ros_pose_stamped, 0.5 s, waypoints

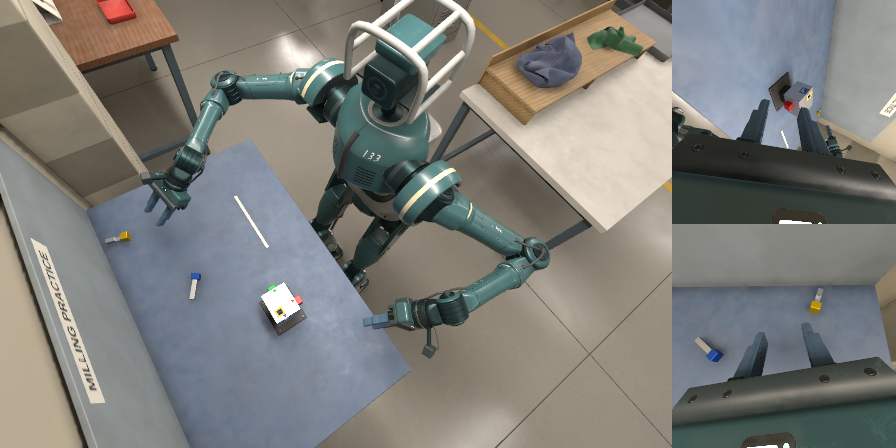R 634 -247 150, 73 3 -68, 14 -99 10, 46. L 328 370 186, 65 -42 -63, 49 -40 77, 38. Base. Camera 568 388 1092, -33 -30 -90, -79 61 9
right_pose: {position: {x: 0.6343, y: -0.2473, z: 0.1496}, orientation: {x: 0.914, y: 0.084, z: 0.397, w: 0.019}}
right_gripper: {position: 0.0460}
left_pose: {position: {x: 0.3276, y: 0.3699, z: 0.1862}, orientation: {x: 0.807, y: 0.405, z: 0.216, w: 0.371}}
left_gripper: {position: 0.0380}
base: {forward: 0.0000, left: 0.0000, turn_left: 0.000}

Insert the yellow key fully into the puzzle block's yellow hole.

right_pose: {position: {x: 0.7110, y: -0.2975, z: 0.0713}, orientation: {x: 0.924, y: -0.163, z: 0.342, w: 0.053}}
left_pose: {position: {x: 0.3102, y: 0.3955, z: 0.2084}, orientation: {x: 0.800, y: 0.451, z: 0.228, w: 0.323}}
